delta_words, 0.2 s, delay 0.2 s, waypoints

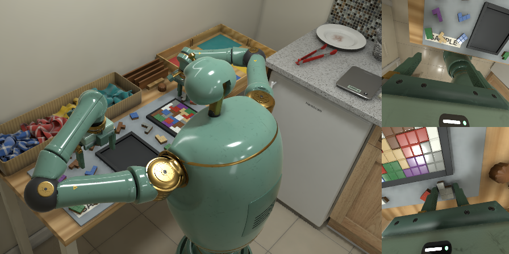R 70 1185 1536, 0 100 0, -77 0 64, 38. L -214 980 934, 0 100 0, 68 0 74, 110. Base. Camera 1215, 6 67 74, 100 -9 0

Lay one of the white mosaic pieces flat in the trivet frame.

R right 0 close 6 L right 0 B500500500
